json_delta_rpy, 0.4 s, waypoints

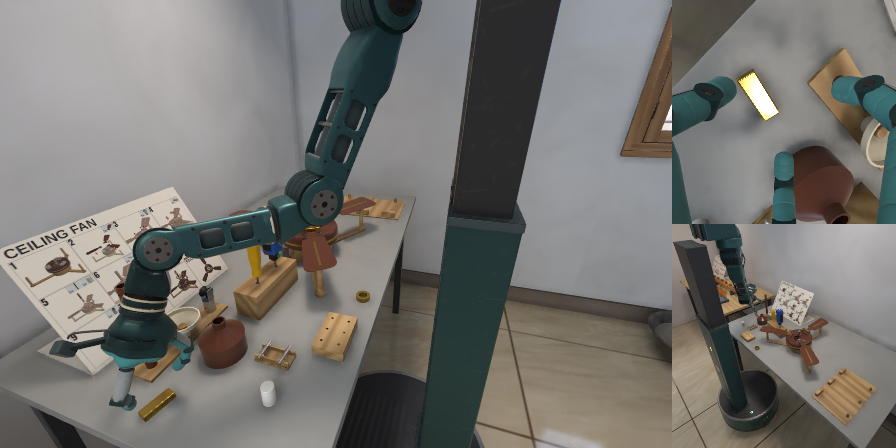R 396 362 799, 34 -5 -94, 33 -93 17, 82, tips 0 -49 152, 43 25 152, -42 24 152. Base. Camera -65 596 1249, 34 -85 -41, -93 -36 -3

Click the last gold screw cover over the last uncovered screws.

{"arm": {"position": {"x": 0.0, "y": 0.1, "z": -10.1}, "grip": 0.56, "thumb": {"thumb_x": 0.0, "thumb_y": -0.1, "thumb_z": 0.0}, "index": {"index_x": 0.1, "index_y": 0.5, "index_z": 0.0}, "middle": {"middle_x": -0.1, "middle_y": 0.5, "middle_z": 0.0}}}
